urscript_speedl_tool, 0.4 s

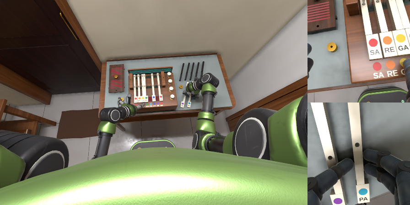R 259 882 393, 9 100 -2, 96 -9 -25, 14, tips 0 -16 144, 12 15 146, -12 14 146. L -139 779 305, -5 77 64, 98 16 -12, 126, tips 0 75 146, 12 -74 146, -12 -74 146. Base. Camera 918, 0 93 36, 100 0 0

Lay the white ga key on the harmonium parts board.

speedl(in_tool([-0.004, 0.000, -0.128, 0.00, 0.00, -0.02]), a=5) # right
rq_move(218) # right
set_thumb([0.000, -0.006, 0.003]) # right
set_index([0.000, 0.009, 0.001]) # right
set_middle([0.000, 0.009, 0.001]) # right
speedl(in_tool([0.000, 0.000, 0.000, 0.00, 0.00, 0.00]), a=5) # left
rq_move(0) # left
set_thumb([0.000, 0.000, 0.000]) # left
set_index([0.000, 0.000, 0.000]) # left
set_middle([0.000, 0.000, 0.000]) # left
set_base([0.000, 0.000, 0.000])
